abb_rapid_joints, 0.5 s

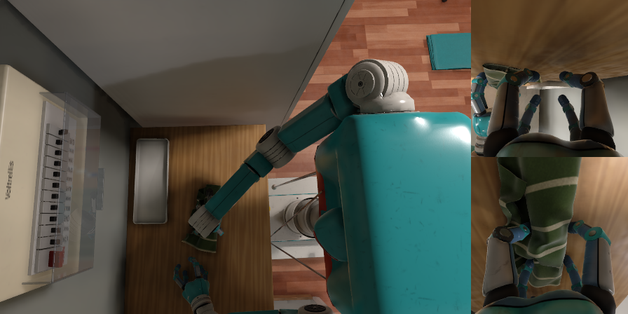R joints 35 -6 -36 61 16 -90 -86, 423 -15 13, 0 0 -100, -64 77 0, 69, tips 0 -41 124, 42 0 123, 0 41 123, -42 0 123. L joints 15 -1 5 77 45 -69 -115, 499 132 42, 37 -67 -64, 40 74 -54, 46, tips 0 29 123, 29 0 123, 0 -30 123, -30 0 123. Torso joints 560. Base. Camera 337 -31 1111, -1 -18 -98, -100 5 0
T_ROB_R: MoveAbsJ [34.8,-6.5,-35.9,61.3,16.3,-90.2,-85.5], vmax, fine, tool0;
T_ROB_R: g_MoveTo 69.5;
T_ROB_R: Set_thumb [0.0,-41.4,123.6];
T_ROB_R: Set_index [41.8,0.0,123.3];
T_ROB_R: Set_middle [0.0,41.5,123.2];
T_ROB_R: Set_ring [-41.6,0.0,122.8];
T_ROB_L: MoveAbsJ [15.3,-0.7,4.9,76.7,44.7,-69.0,-114.7], vmax, fine, tool0;
T_ROB_L: g_MoveTo 45.5;
T_ROB_L: Set_thumb [0.0,29.4,123.0];
T_ROB_L: Set_index [29.4,0.0,123.1];
T_ROB_L: Set_middle [0.0,-29.6,123.0];
T_ROB_L: Set_ring [-29.9,0.0,122.9];
Set_torso [559.8];
Set_base [0.0,0.0,0.0];

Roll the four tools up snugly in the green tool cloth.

T_ROB_R: MoveAbsJ [34.9,-5.7,-35.6,63.8,16.6,-92.4,-85.4], vmax, fine, tool0;
T_ROB_R: g_MoveTo 54.2;
T_ROB_R: Set_thumb [0.0,-35.9,122.7];
T_ROB_R: Set_index [33.6,0.0,122.9];
T_ROB_R: Set_middle [0.0,33.6,122.8];
T_ROB_R: Set_ring [-35.7,0.0,122.5];
T_ROB_L: MoveAbsJ [15.3,-0.7,4.9,76.7,44.7,-69.1,-114.7], vmax, fine, tool0;
T_ROB_L: Set_thumb [0.0,29.4,122.9];
T_ROB_L: Set_index [28.6,0.0,123.0];
T_ROB_L: Set_middle [0.0,-29.7,122.9];
T_ROB_L: Set_ring [-30.0,0.0,122.8];
Set_base [0.1,0.0,0.0];
